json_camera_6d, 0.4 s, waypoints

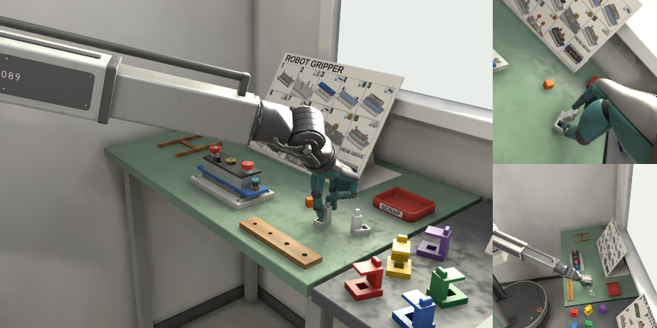R 171 92 1071, 0 93 38, 69 -27 67, 14, tips 15 25 122, 15 70 123, 6 36 87, -9 31 78, -18 32 70. Base. Camera 529, 0 -93 -38
{"arm": {"position": [0.171, 0.092, 1.071], "rotation": [-0.727, -0.260, 0.636, 0.687, -0.273, 0.673], "gripper": 0.014, "thumb": [0.015, 0.025, 0.122], "index": [0.015, 0.070, 0.123], "middle": [0.006, 0.036, 0.087], "ring": [-0.009, 0.031, 0.078], "little": [-0.018, 0.032, 0.070]}, "base": [0.000, 0.000, 0.000]}

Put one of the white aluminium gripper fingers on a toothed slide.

{"arm": {"position": [0.171, 0.092, 1.071], "rotation": [-0.725, -0.259, 0.638, 0.689, -0.272, 0.672], "gripper": 0.001, "thumb": [0.015, 0.033, 0.122], "index": [0.016, 0.062, 0.122], "middle": [0.006, 0.036, 0.087], "ring": [-0.009, 0.031, 0.078], "little": [-0.017, 0.032, 0.070]}, "base": [0.000, 0.000, 0.000]}
